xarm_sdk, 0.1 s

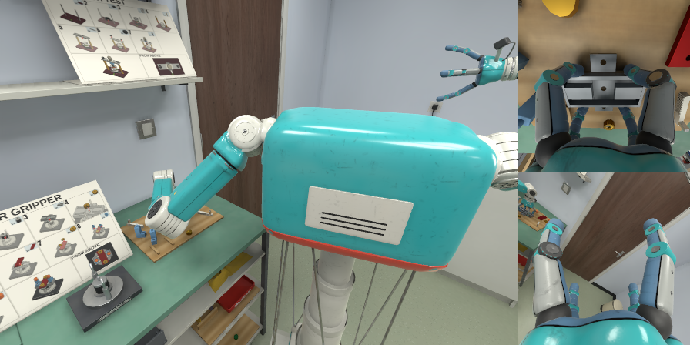R 363 -235 620, 31 94 -14, 94 -33 -8, 126, tips 0 -73 123, 72 0 123, 0 72 123, -72 0 123. L 81 656 25, 0 0 -100, 89 46 0, 75, tips 0 45 123, 44 0 123, 0 -44 123, -44 0 123. Base. Camera -559 65 668, 85 28 -45, 31 -95 1
right.set_servo_cartesian([363.5, -235.3, 619.6, -149.8, -80.9, 41.0])
right.set_gripper_position(850)
right.move_thumb(0.0, -72.6, 123.2)
right.move_index(72.4, 0.0, 123.3)
right.move_middle(0.0, 72.4, 123.3)
right.move_ring(-72.4, 0.0, 123.3)
left.set_servo_cartesian([81.2, 656.4, 24.9, -179.9, -0.3, 117.2])
left.set_gripper_position(509)
left.move_thumb(0.0, 44.5, 122.9)
left.move_index(43.7, 0.0, 122.8)
left.move_middle(0.0, -44.4, 123.1)
left.move_ring(-43.8, 0.0, 122.8)
base.move(0.0, 0.0, 0.0)

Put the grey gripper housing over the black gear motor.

right.set_servo_cartesian([363.6, -235.3, 619.5, -149.8, -80.9, 41.0])
left.set_servo_cartesian([80.2, 656.3, 47.3, -180.8, -1.3, 117.3])
left.set_gripper_position(404)
left.move_thumb(0.0, 33.9, 121.3)
left.move_index(26.8, 0.0, 120.0)
left.move_middle(0.0, -26.8, 120.3)
left.move_ring(-27.2, 0.0, 120.1)
base.move(0.1, 0.0, 0.0)
